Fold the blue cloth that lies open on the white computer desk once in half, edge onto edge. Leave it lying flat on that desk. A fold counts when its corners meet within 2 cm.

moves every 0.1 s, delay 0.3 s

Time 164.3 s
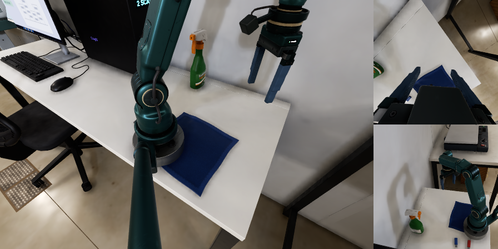C546 R548564346500600500520500402080

hold
R495504499500495500500
R487510497500488501500
R477518494500482501500
R468525491500478501500
R462530490500477501500
R459533489501477501500
R459535489501477502500
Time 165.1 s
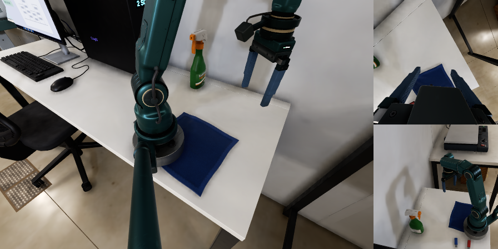C546 R542569344500600500535500406080

R461537489500476502500
R466541491500476502500
R474544493500476501500
R483543495500477501500
R491538497500477501500
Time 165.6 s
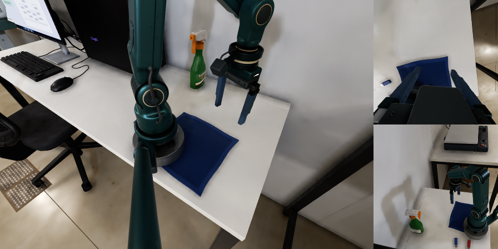C546 R526584340498600500566501425080

R496527499500481501500
R499516500
R500507500
R500502500500498500500
hold
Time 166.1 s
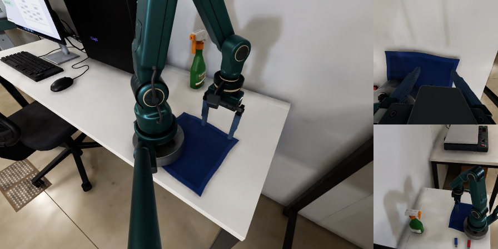C546 R523596339497600499582503443080

hold
R500508500
R500516500
R500519500
R501515500
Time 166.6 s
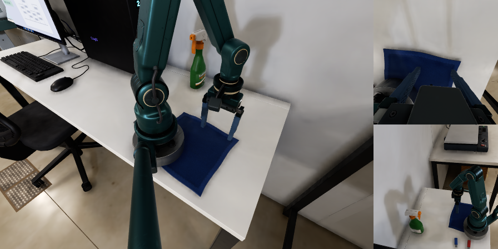C546 R523597339497600499583502445080

R507509505
R514504510
R525503519500500499500
R532503525
R537503529501500499500
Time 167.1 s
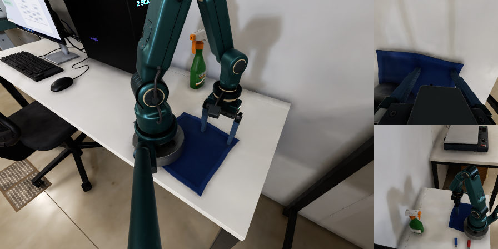C546 R524602340497600499583502445080

R540502532
R541502532
R541502533
R541503532501500499500
R540503532
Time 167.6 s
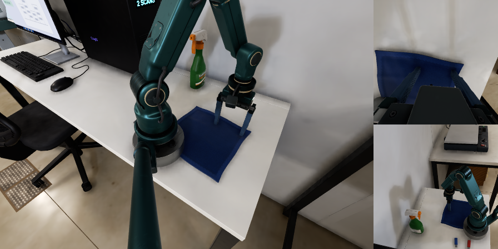C545 R538602350498600499583501445080

R536503528
R529500524502500499500
R519490516
R507478512501501499490
R492469516501502499490
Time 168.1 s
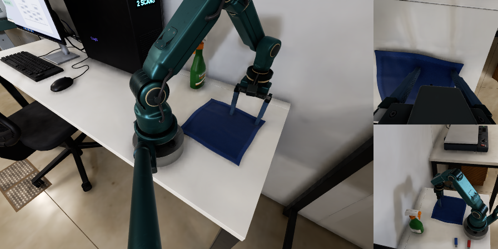C545 R554602362499600499583500445080

R477466524500502500460
R465473533500503500460
R458481539500503500473
R454489542500503500500
R455494541501503501500
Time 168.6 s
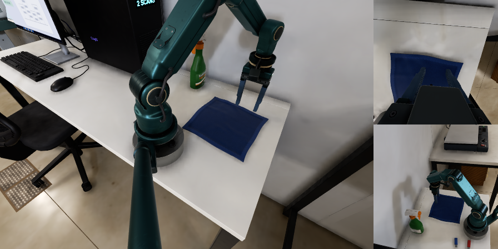C546 R550592369500600500582500443030

R462502535501503501500
R472508526501503501500
R482509516
hold
hold
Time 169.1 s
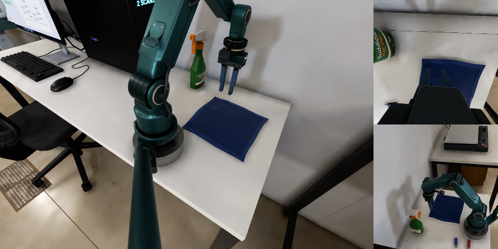C546 R534590384500600500580500440026

hold
R500500500500500500500
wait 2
R499510498
R498520496
R497528496
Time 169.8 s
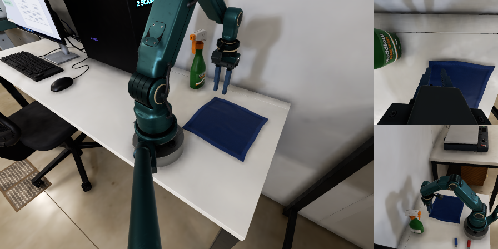C546 R532592386500600500579500439026

R498528497
R499522498
R500515499
R500509500
R500505500500500500490
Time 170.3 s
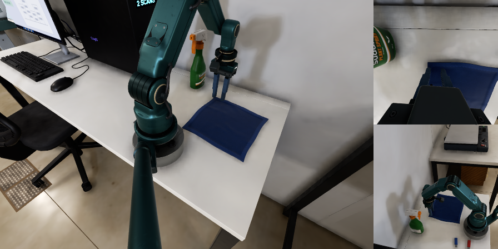C546 R531601385500600500579500439026

hold
R501503499500500500492
R501503499500500500492
R501503498
R502503498500500500495
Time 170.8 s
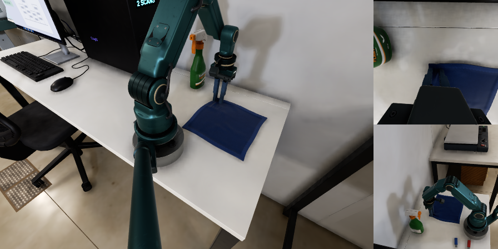C545 R531602385500600500579500439007

R502502498
R502496498
R503489497
R508480495
R514474492
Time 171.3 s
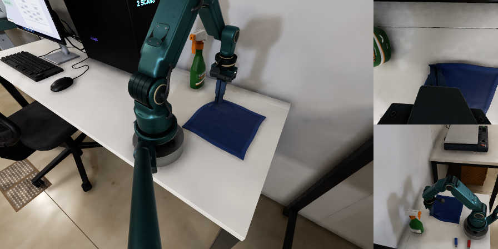C545 R532602385500600501579500439004

R524470486
R533469480
R540472475
R543479472
R541490471
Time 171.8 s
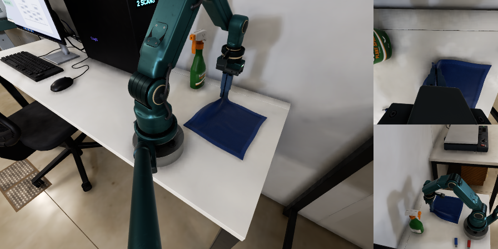C546 R538593381500600501579501439004

R538500472
R533510475
R527515479
R517513486
R509508493
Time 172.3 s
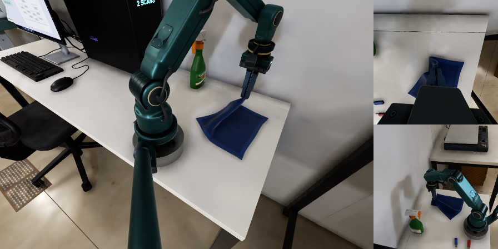C546 R553589370499600501579501439004

hold
hold
hold
R500500500
R504500497
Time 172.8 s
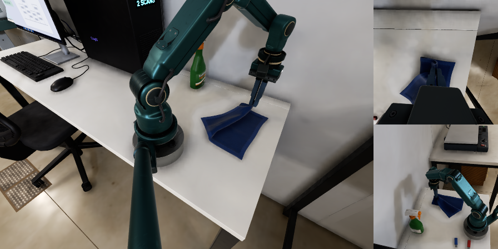C546 R558592366500600500579500439004

R511500492
R515507488
R515520488
R512526490500500500523
R510521492
R508510493
R507502494
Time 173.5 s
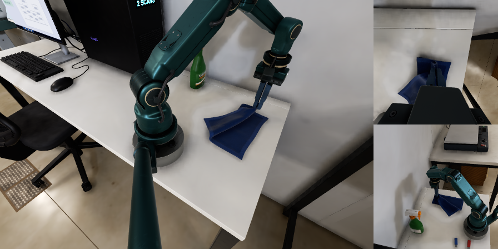C546 R562595363500600500579501439004

R505490495500500499504
R502476497500498500500
R489465498500497500500
R471463498500496500500
R451470497499496500500
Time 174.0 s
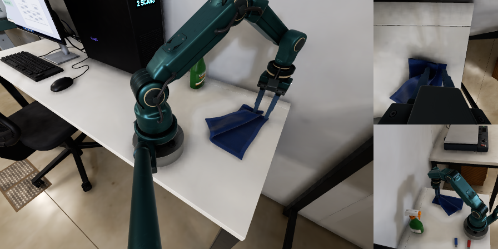C546 R565597360500600500579500439031

R438480496499496500500
R431490495500496500500
R427496494500496501500
R426501494500495501500
R426504495500495501500
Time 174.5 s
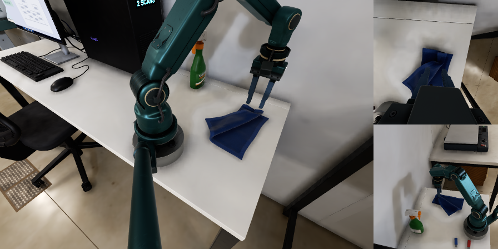C546 R548585360501600500582499443031

R435510495500495501500
R450518496500496501500
R468520497500497501500
hold
hold
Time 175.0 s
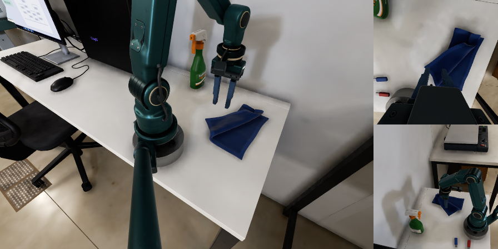C546 R521587358501600500586499449031

hold
R499501500
hold
hold
R501511502500501500500
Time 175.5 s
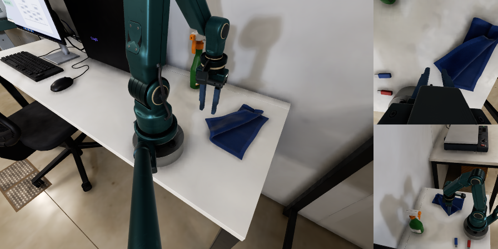C546 R517591357500600500587500450031

R502522503500503500500
R503529503500504500500
R502529502500504500500
R502523501500503500500
R501516500
R500509500
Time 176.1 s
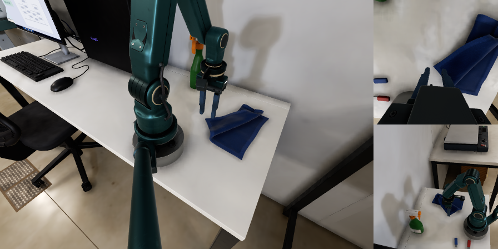C546 R518599358500600500585500447031

R500505500500500500492
R501503500
R502503499500500500485
R504502498
R504502497500500500493
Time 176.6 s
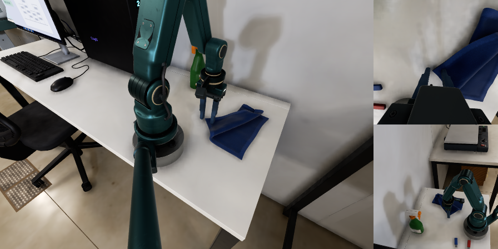C545 R518602358500600500584500446023

R505502496
R505502496
R505502496
hold
R503502498
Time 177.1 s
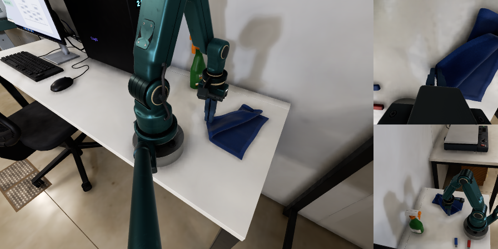C545 R520602357500600500584500446005

R502501498
R503496498
R503488496
R505474488
R506462477500500500495
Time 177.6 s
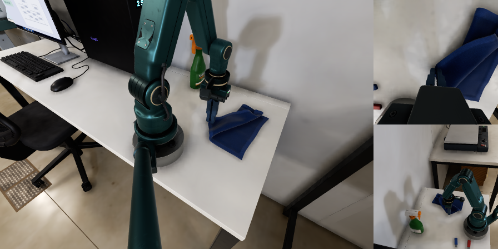C545 R521602356500600500584500446005

R509456463
R511457454
R520468450
R528482451
R534499456
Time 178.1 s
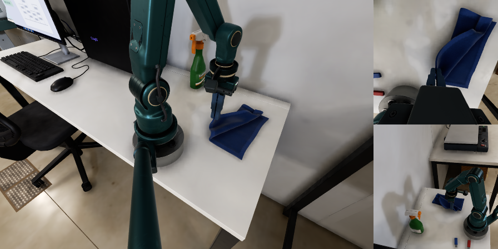C545 R524589347500600501584500446003

R534511462
R525513473499500500500
R515510485
hold
hold
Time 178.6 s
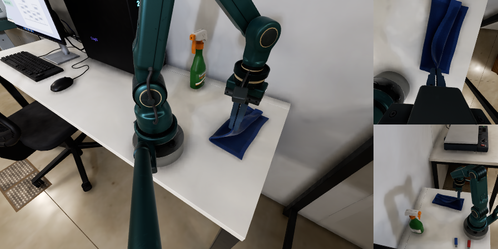C546 R535587331500600501584501446003

hold
hold
R504506495
R508514489
R509526484
R507533482500500500519
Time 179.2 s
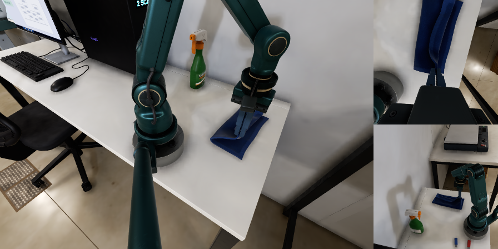C546 R537588329500600500584500446003

R503530485
R501520490
R500508495
R500499498
R500486500
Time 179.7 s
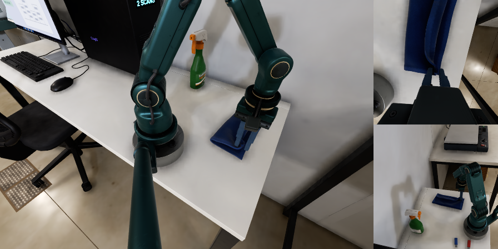C546 R539598324500600500584501446022

R502473501
R507461506
R515453511500500500540
R523450517500500500540
R528451522500500500540
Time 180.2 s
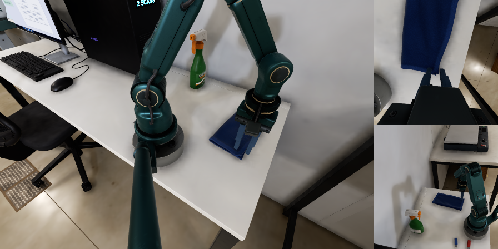C546 R539595323500600500584500446022

R532453525500500500526
R532456525
R529462523
R524469519
R516480513
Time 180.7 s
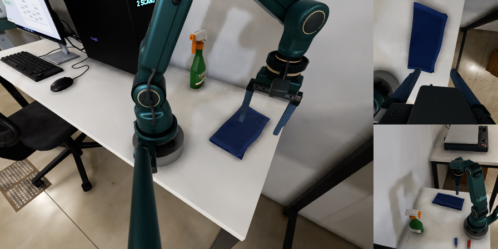C546 R549576330500600500584500446080

hold
hold
hold
hold
hold
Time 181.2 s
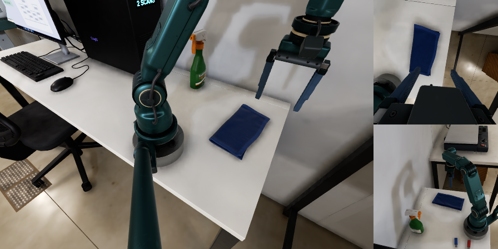C546 R557566336500600500584500446080

R495506493500507500500
R489512486500514500500
R482520478500520500500
R476525473500522500500
R473529469500523500500
R471531468500524500500
